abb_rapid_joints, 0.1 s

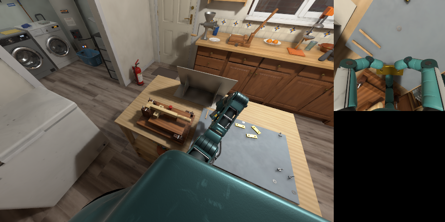R joints 106 51 66 19 -81 153, -48 -587 110, 0 -1 -100, -25 97 -1, 29, tips 0 -24 136, 19 11 135, -20 12 136. Torso joints 666. Base. Head -64 51. Camera 63 -68 695, 28 -56 -78, -90 -44 0
MoveAbsJ [105.7,51.1,65.8,19.0,-81.0,153.1], vmax, fine, tool0;
g_MoveTo 29.4;
Set_thumb [0.0,-23.9,135.5];
Set_index [18.6,10.8,135.0];
Set_middle [-20.5,11.8,136.3];
Set_torso [665.6];
Set_base [0.0,0.0,0.0];
Set_head [-63.9,51.1];

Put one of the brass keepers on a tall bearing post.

MoveAbsJ [99.5,49.8,72.5,18.2,-86.3,155.4], vmax, fine, tool0;
g_MoveTo 14.5;
Set_thumb [0.0,-22.9,135.0];
Set_index [16.4,9.2,133.7];
Set_middle [-15.7,9.0,134.0];
Set_head [-63.8,51.1];
